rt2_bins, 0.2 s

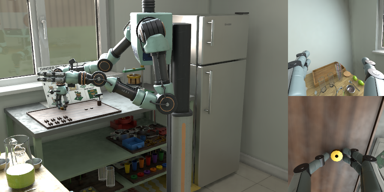R 568 -446 27, 0 0 -100, 63 -78 0, 34, tips 0 -26 145, 12 25 147, -12 25 146. L 549 250 373, 100 -2 8, -1 -98 -18, 126, tips 0 75 145, 12 -74 147, -12 -74 147. Base. Camera 303 1681 650, -13 -96 -26, -99 13 -1

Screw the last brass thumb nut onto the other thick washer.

0 128 128 128 128 128 128 188 128 128 128 128 128 128 128 128 128 128 128 128 128 128 128 0 128 128 128 128 128 128 128 128 128 128 128 128
